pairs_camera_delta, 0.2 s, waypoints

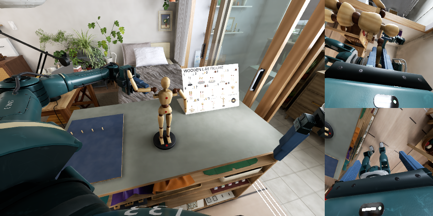R 268 101 207, 0 78 62, 86 32 -41, 110. L -67 -75 484, 78 43 -45, 9 -79 -61, 15. Base. Head 31 38. Camera 571, 0 -78 -62

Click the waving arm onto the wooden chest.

L: position x=+2 y=+3 z=+2 grip=-15 | base forward=+0 left=+0 turn_left=+0.0
